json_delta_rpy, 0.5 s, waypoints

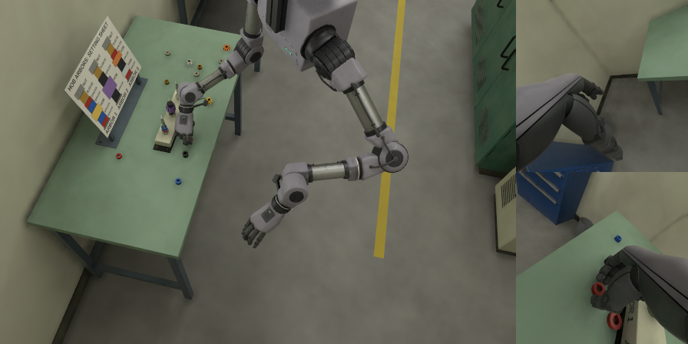R 385 -193 17, -1 0 -100, 63 78 0, 29, tips 15 24 124, 22 68 126, 5 68 125, -11 40 66, -27 37 59. L 408 432 305, 0 0 -100, -100 0 0, 96, tips 15 12 123, 26 -105 124, 5 -106 125, -16 -106 122, -40 -102 103. Base. Camera 750 895 1677, -28 -41 -87, -85 52 3

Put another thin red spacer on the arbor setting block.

{"right": {"position": {"x": 0.2, "y": -0.1, "z": -5.9}, "rotation": {"roll": -0.1, "pitch": -0.2, "yaw": 0.0}, "grip": 0.05, "thumb": {"thumb_x": 0.0, "thumb_y": 3.3, "thumb_z": -0.1}, "index": {"index_x": -0.5, "index_y": -8.2, "index_z": 0.0}, "middle": {"middle_x": 0.0, "middle_y": -9.5, "middle_z": -0.3}, "ring": {"ring_x": -0.2, "ring_y": 0.2, "ring_z": -0.3}, "little": {"little_x": -0.2, "little_y": -0.2, "little_z": -0.6}}, "left": {"position": {"x": -0.1, "y": -0.1, "z": 0.0}}, "base": {"forward": 0.1, "left": 0.1, "turn_left": 0.0}}
